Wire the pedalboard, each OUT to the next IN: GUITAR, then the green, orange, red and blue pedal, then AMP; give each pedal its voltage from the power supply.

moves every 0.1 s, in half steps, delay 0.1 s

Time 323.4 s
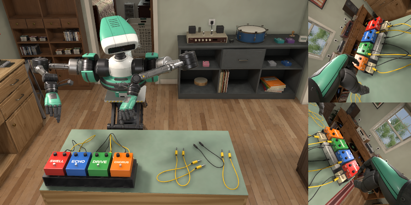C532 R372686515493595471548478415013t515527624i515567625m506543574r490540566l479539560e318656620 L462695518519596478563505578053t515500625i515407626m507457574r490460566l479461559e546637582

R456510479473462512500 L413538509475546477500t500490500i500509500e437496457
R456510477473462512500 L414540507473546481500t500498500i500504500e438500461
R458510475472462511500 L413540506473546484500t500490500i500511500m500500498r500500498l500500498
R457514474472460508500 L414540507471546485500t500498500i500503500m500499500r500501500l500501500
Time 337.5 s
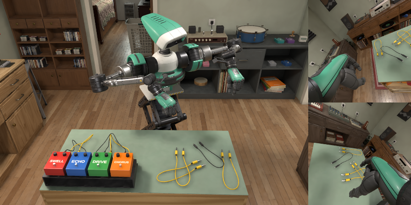C532 R523692525510599504581494442055t515498625i515593625m506543574r490540566l479539560e421664568 L610683568494599489469509595013t515473625i515433625m506456575r490460566l479461560e639651674

R553542497501440502500t500510493i500493495
R553542497501440502500t500511486i500494492e558514464
R553542497500442503500t499505490i499494489e564514464
R551542498500442503500t500504491i501491487e571518466
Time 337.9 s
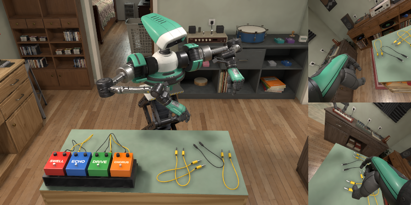C532 R534701525505600508598497482036t515512613i515583617m506543574r490540566l479539560e434667560 L610683568494599489469509595013t515473625i515433625m506456575r490460566l479461560e639651674

R550546500500440503500t501507494i501489491e578524468
R551550498498440501500t502512495i502490495e586524472
R551566498500442503500t500503498i500501499
R551586498498450501500t500507498i500496498m500500498r500500498l500500498
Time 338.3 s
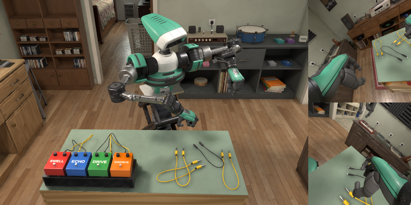C532 R544713524499600510597499525022t517521607i517573608m506543574r490540566l479539560e452673554 L610683568494599489469509595013t515473625i515433625m506456575r490460566l479461560e639651674

R550604500498460501500t500502499i500495500m500500501r500500501l501500500
R540602500498474501500t501507499i500495500m500500501l500500501
R530588501497486500500i501496501l500500501e552530503
R518568500497494500500t500502500i500496500
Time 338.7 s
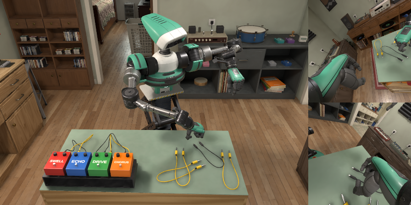C532 R552731524496599509590500544015t517525606i517569608m506543574r490540566l479539560e465680554 L610683568494599489469509595013t515473625i515433625m506456575r490460566l479461560e639651674

R513546500
R506526500t500501501
Rt501500500i500498499r500500499
Rt501504498i501495498m500500498r500500497l500500498
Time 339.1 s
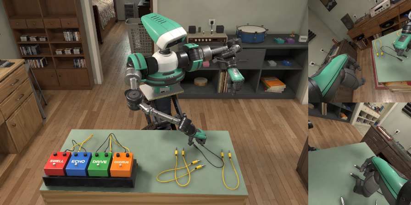C532 R555740524496600508589500546011t517528607i518565607m506543574r490540566l479539560e471684555 L610683568494599489469509595013t515473625i515433625m506456575r490460566l479461560e639651674

Rt500500499i500499500m500501500r499500500l501500500
Rt500501501i500502501m500500501l500500501
Rr500500501l500500501
R501498502
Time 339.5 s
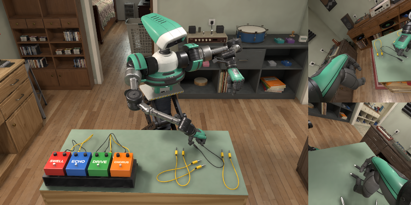C532 R555740524496600508589500546010t517529606i518564607m506543574r490540566l479539560e470684555 L610683568494599489469509595013t515473625i515433625m506456575r490460566l479461560e639651674

hold
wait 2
R500520500
R500540500
R499546498
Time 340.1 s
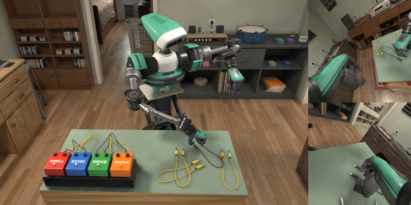C532 R555743524496600508589500546010t518529607i518565608m506543575r490540566l479539560e471686555 L610683568494599489469509595013t515473625i515433625m506456575r490460566l479461560e639651674

R499536498
R500520500
hold
hold
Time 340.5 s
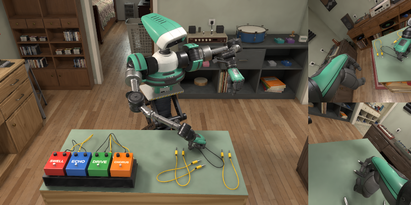C532 R555749524496600509589500546010t518529606i518565608m506543575r490540566l479539560e472688556 L610683568494599489469509595013t515473625i515433625m506456575r490460566l479461560e639651674

Rt500503500i500497500
Rt500505500i500495500
hold
Ri501495500
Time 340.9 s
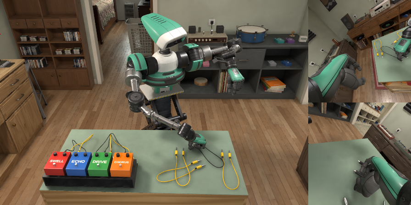C532 R555749524496600508589500546005t518533606i518562608m506543575r490540566l479539560e472688556 L610683568494599489469509595013t515473625i515433625m506456575r490460566l479461560e639651674

Ri501495500
Rt500501500i501495500
Rt500499500i499500500
Rt500501499i500498499m500500499l500500499
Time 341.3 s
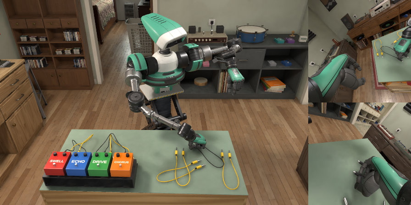C532 R555749524496600508589500546001t518534607i519557608m506543575r490540566l479539560e472688556 L610683568494599489469509595013t515473625i515433625m506456575r490460566l479461560e639651674

Rt501504497i501496497m500500497r500500497l501500497
Rt501506496i501494496
Rt501506497m500500497r500500497l501501497
R500496500t500507498i501493498m500500497r500500497l501500497
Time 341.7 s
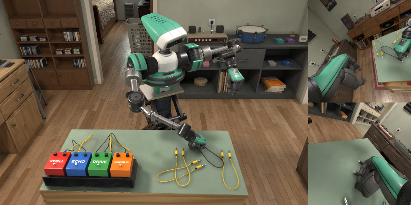C532 R555749524496600508589500546000t518535605i519556607m507543572r490540564l479539557e472688556 L610683568494599489469509595013t515473625i515433625m506456575r490460566l479461560e639651674

R500480500m500500497r500500497l500500498
R500458500501502502500m500500497r500500497l500500498
R501434502505508503500t501507497m500500497r500500497l500500498e489468491
R503416503511516504500e487460490
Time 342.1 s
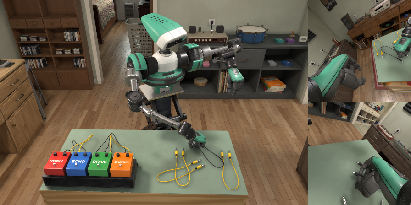C532 R555745524496600508589500545000t517535606i519556608m507543568r490540560l479539554e472686556 L610683568494599489469509595013t515473625i515433625m506456575r490460566l479461560e639651674

R503400503521528506500i501493496m500500497r500501498l500501498e489456491
R505392503529540509500
R504390502535546510500
R504390499536548506500m500501498r499501499l500501499
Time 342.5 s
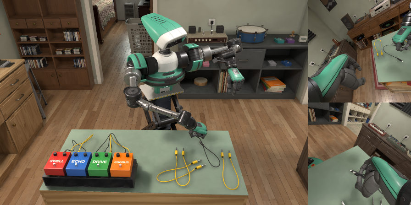C532 R556722525494596526597500523000t517535606i519556608m507543565r491541557l479540552e469676553 L610682568494599489469509595013t515473625i515433625m506456575r490460566l479461560e639651674

R503390497537548503500
R500390497536546499500e475464498
R499388498536546496500m500501499r500502499
R498388501535548494500 L497502500t500501500i499499500
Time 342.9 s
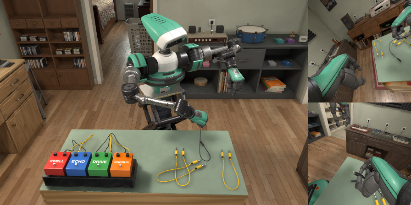C532 R557698526507586551599499488000t517535606i519556608m507545563r490541556l478541551e463668553 L610683568494599489469509595013t515473625i515433625m506456575r490460566l479461560e638651674

R500386506535548491500 L487516490500500506500
R500382506534548487500e450472506 L473530478498498513500t500502500i500497500
R501382507533548483500e447470508 L459548461497498518500t500503500i500497500
R502382509531546481500e449472511 L447560450497496524500t500502500i500498500
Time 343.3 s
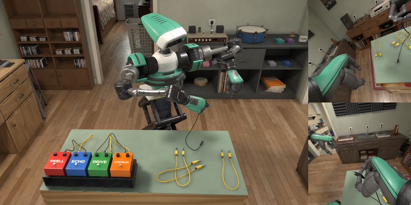C532 R558676527529572563591500458000t517535606i519556608m507545562r490543556l478541551e456664554 L607686565490599489468508595015t515474625i515433625m506456575r490460566l479461560e639651672

R502384509529546478500e449472514 L436572444495496528500t501504500i500496500
R504382507527548477500e453468516 L430580439492496531500t501502500i500498500
R501382507526546475500e456466519 L431584440492496533500t500506500i500494500
R498382510522544473500e460458521 L435580442492496533500t500502500i500498500
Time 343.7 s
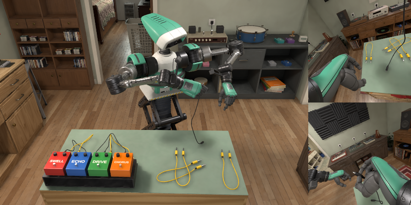C532 R560650528561552560571500429000t517535606i519556608m507545562r490543556l478541551e445658557 L594701553472595485465504594020t515478625i515429625m506456575r490460566l479461560e638652660

R498394513518540474500 L442576447493496529500t500506500i500494500
R499406514513534478500 L447568453492496525500t500502500i500498500
R499430511510526484500 L458552463493496519500t500505500i500496500
R499452508507518486500 L470538473495498515500t500503500
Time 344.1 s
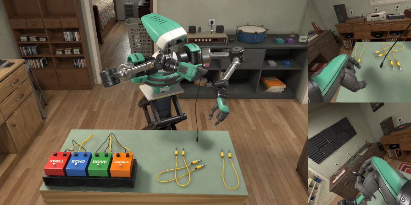C532 R560624530585530543545500411000t517535606i519556608m507545562r490543556l478541551e437648562 L579718541451585480462500592028t515483625i516423626m506456575r490460566l479461560e635660644

R500476503504510492500 L483520486496498508500
R500492500
hold
hold
